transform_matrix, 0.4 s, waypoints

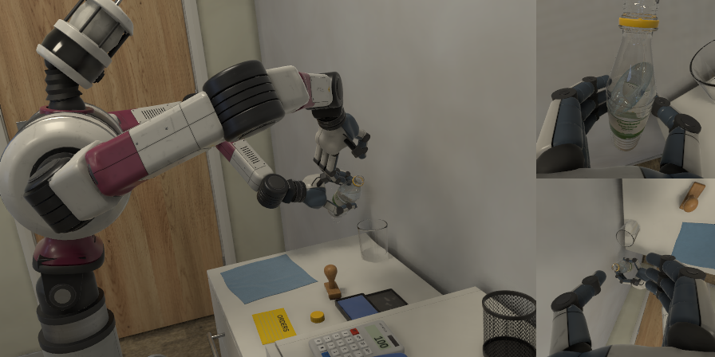R 687 -41 312, 37 45 -81, -90 -4 -43, 58, tips 0 -38 145, 23 37 147, 0 37 147, -23 37 146. L 783 206 149, 96 10 -25, -13 -62 -77, 51, tips 0 40 145, 23 -28 145, 0 -29 146, -23 -29 146. Camera 218 -1171 668, 23 93 -29, 95 -27 -12
right matrix: 0.225 -0.901 0.370 0.687 -0.893 -0.039 0.448 -0.041 -0.389 -0.431 -0.814 0.312; gripper: 0.058; thumb: 0.000 -0.038 0.145; index: 0.023 0.037 0.147; middle: 0.000 0.037 0.147; ring: -0.023 0.037 0.146
left matrix: 0.229 -0.133 0.964 0.783 -0.779 -0.619 0.100 0.206 0.584 -0.774 -0.245 0.149; gripper: 0.051; thumb: 0.000 0.040 0.145; index: 0.023 -0.028 0.145; middle: 0.000 -0.029 0.146; ring: -0.023 -0.029 0.146

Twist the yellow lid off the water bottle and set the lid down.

right matrix: 0.229 -0.898 0.377 0.687 -0.891 -0.037 0.453 -0.041 -0.393 -0.439 -0.808 0.313; thumb: 0.000 -0.039 0.145; ring: -0.023 0.038 0.147
left matrix: 0.235 -0.174 0.956 0.783 -0.863 -0.490 0.123 0.202 0.448 -0.854 -0.265 0.127; gripper: 0.036; thumb: 0.000 0.010 0.138; index: 0.023 -0.014 0.142; middle: 0.000 -0.014 0.142; ring: -0.023 -0.012 0.141
